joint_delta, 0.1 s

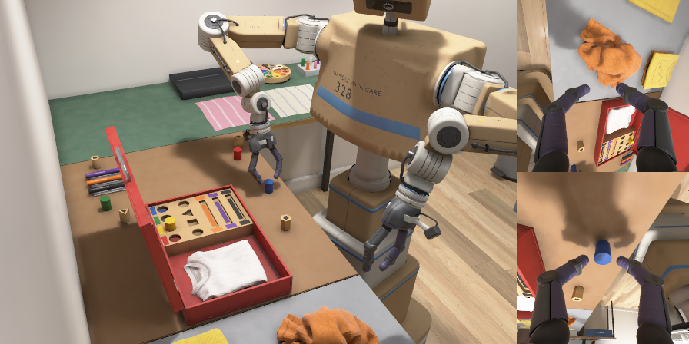R joints 99 38 -124 131 -47 -13 -2, 274 -179 50, 1 28 -96, -100 7 1, 42, tips 0 -30 146, 0 29 147. L joints 107 60 -98 116 -75 -11 -41, 452 351 186, 43 -4 -90, 89 -10 44, 40, tips 0 28 146, 0 -28 147. Torso joints 504. Base. Camera 1130 756 905, -55 -63 -55, -76 65 1

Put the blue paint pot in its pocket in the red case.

R480498496488509486484501t500500500i500500500 L500500500500500500500501t500500500i500499500
